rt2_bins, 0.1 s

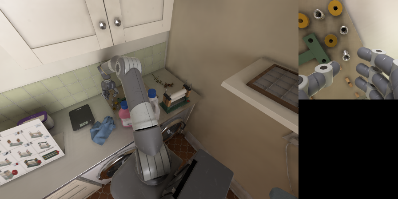R 723 -211 85, 6 7 -100, 69 72 9, 27, tips 0 -26 176, 30 24 178, 0 24 178, -30 24 178. Base. Head -49 49. Camera -9 99 861, 43 -49 -76, -75 -66 0

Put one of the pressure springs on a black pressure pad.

0 127 128 121 128 128 128 209 128 128 128 128 128 128 128 128 128 128 128 128 128 128 128 128 128
